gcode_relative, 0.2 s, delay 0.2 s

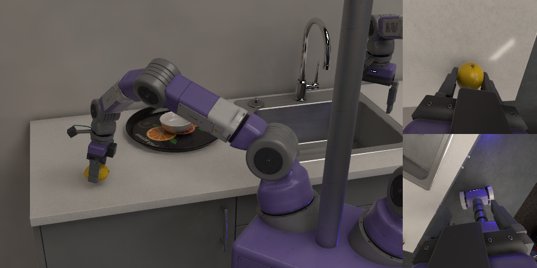R 427 51 285, 0 0 -100, 0 -100 0, 94. L 47 751 36, -7 19 -98, -93 -36 0, 54. Camera -1085 -285 984, 76 45 -48, 51 -86 0

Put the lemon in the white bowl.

T2 G91 G1 X8.7 Y-0.7 Z15.9 A0.7 B0.2 C-2.2 S50.9
